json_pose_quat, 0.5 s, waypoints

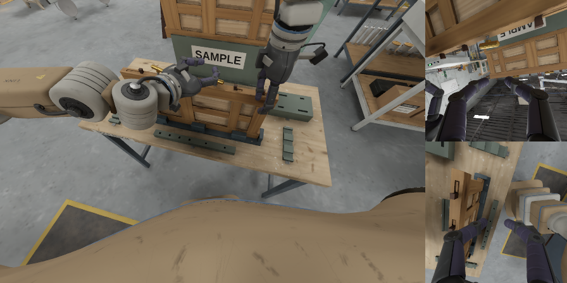R 360 -171 328, 1 0 -100, -99 15 -1, 30, tips 0 -24 146, 0 23 147. L 476 -44 365, 76 -61 -24, 65 74 17, 28, tips 0 24 146, 0 -21 146. Base. Camera 107 -9 610, 47 -7 -88, -13 -99 0
{"right": {"position": [0.360, -0.171, 0.328], "rotation": [0.004, -0.654, 0.757, -0.002], "gripper": 0.030, "thumb": [0.000, -0.024, 0.146], "index": [0.000, 0.023, 0.147]}, "left": {"position": [0.476, -0.044, 0.365], "rotation": [0.599, 0.326, 0.716, -0.152], "gripper": 0.028, "thumb": [0.000, 0.024, 0.146], "index": [0.000, -0.021, 0.146]}, "base": [0.000, 0.000, 0.000]}

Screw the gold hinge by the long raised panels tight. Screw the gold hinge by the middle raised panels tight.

{"right": {"position": [0.360, -0.172, 0.328], "rotation": [0.003, -0.654, 0.757, -0.001], "thumb": [0.000, -0.024, 0.147]}, "left": {"position": [0.476, -0.045, 0.365], "rotation": [0.598, 0.326, 0.716, -0.151], "gripper": 0.031, "index": [0.000, -0.023, 0.147]}, "base": [0.034, 0.035, -0.064]}
